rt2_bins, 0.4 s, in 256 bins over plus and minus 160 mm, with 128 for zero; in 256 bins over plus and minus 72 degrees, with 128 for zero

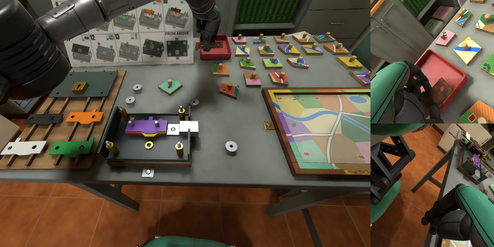R 296 -260 852, -1 0 -100, -2 100 0, 0, tips 15 59 118, 24 48 125, 5 40 120, -10 42 60, -21 41 54. L 736 -10 843, -1 0 -100, -96 26 1, 14, tips 17 -26 106, 17 -66 108, 6 -44 68, -10 -41 61, -22 -41 55. Base. Head 6 34. Camera 233 10 1107, 59 9 -81, 10 -99 -4

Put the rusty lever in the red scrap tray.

0 128 128 128 128 128 128 255 128 128 128 128 128 128 128 128 128 128 128 128 128 128 128 161 115 126 128 128 135 225 128 128 128 128 128 128 128 128 128 128 128 128 128 128 128 128 128 128 128 128
